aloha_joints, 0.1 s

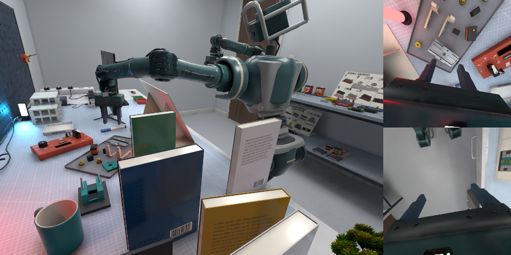R joints 109 11 -83 87 -71 101 -101, 416 15 289, 0 0 -100, 0 100 0, 110. L joints 52 108 -65 83 103 -79 -52, 263 663 126, 1 0 -100, 48 87 1, 52. Torso joints 303. Base. Camera -589 766 432, 79 -48 -38, -50 -86 5
[0.905, 1.879, -1.133, 1.452, 1.792, -1.382, -0.909, 0.47, 1.910, 0.191, -1.453, 1.511, -1.243, 1.764, -1.770, 1.00, 0.303, 0.000, 0.000, 0.000]

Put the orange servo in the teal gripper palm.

[0.956, 1.859, -1.152, 1.353, 1.781, -1.428, -1.252, 0.47, 1.911, 0.190, -1.453, 1.509, -1.242, 1.766, -1.771, 1.00, 0.303, 0.000, 0.000, 0.000]
